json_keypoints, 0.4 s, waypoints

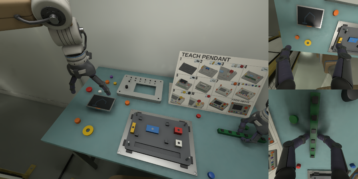R 361 -487 23, 0 1 -100, -98 18 0, 22, tips 0 -19 146, 0 20 147. L 414 206 210, 0 0 -100, 0 -100 0, 126, tips 0 75 146, 0 -74 147. Base. Camera 100 3 561, 69 5 -72, 7 -100 0
{"right": {"points": [360.5, -487.7, 143.1, 381.2, -490.8, 23.1, 340.0, -483.2, 23.1], "thumb": [0.0, -18.7, 145.9], "index": [0.0, 19.8, 146.8]}, "left": {"points": [414.3, 206.2, 330.1, 414.0, 133.1, 210.2, 414.0, 279.2, 210.1], "thumb": [0.0, 74.5, 146.0], "index": [0.0, -74.0, 146.6]}, "base": [0.0, 0.0, 0.000]}

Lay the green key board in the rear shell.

{"right": {"points": [360.5, -487.7, 143.1, 370.6, -488.8, 23.1, 350.6, -485.2, 23.1], "thumb": [0.0, -6.0, 141.5], "index": [0.0, 0.4, 139.4]}, "left": {"points": [414.3, 206.3, 330.1, 414.0, 133.2, 210.2, 414.0, 279.3, 210.1]}}
